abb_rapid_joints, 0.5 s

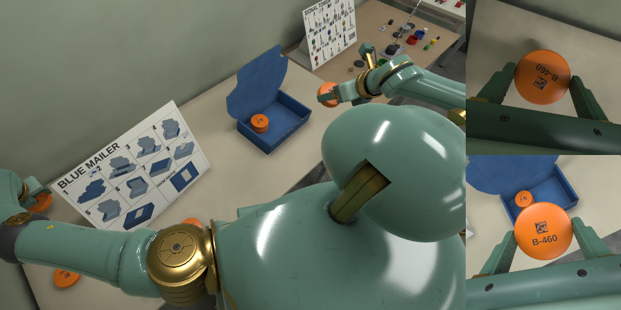R joints 92 64 -65 135 101 -100 85, 464 -222 341, 62 17 -77, 26 -97 0, 75. L joints 82 73 -108 41 128 -53 11, 435 752 73, 29 20 -94, 56 -83 0, 75. Torso joints 338. Base. Camera -34 181 868, 54 -11 -83, -20 -98 1
T_ROB_R: MoveAbsJ [91.9,64.2,-65.1,135.2,100.8,-99.6,85.2], vmax, fine, tool0;
T_ROB_R: g_MoveTo 75.0;
T_ROB_L: MoveAbsJ [81.7,72.9,-108.5,41.1,127.7,-52.5,11.5], vmax, fine, tool0;
T_ROB_L: g_MoveTo 74.9;
Set_torso [337.9];
Set_base [0.0,0.0,0.0];

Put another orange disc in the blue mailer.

T_ROB_R: MoveAbsJ [91.8,64.3,-65.0,135.3,100.7,-99.5,85.1], vmax, fine, tool0;
T_ROB_R: g_MoveTo 61.0;
T_ROB_L: MoveAbsJ [99.7,83.2,-99.0,52.8,117.5,-72.9,15.4], vmax, fine, tool0;
T_ROB_L: g_MoveTo 61.0;
Set_base [-0.1,-0.1,0.0];
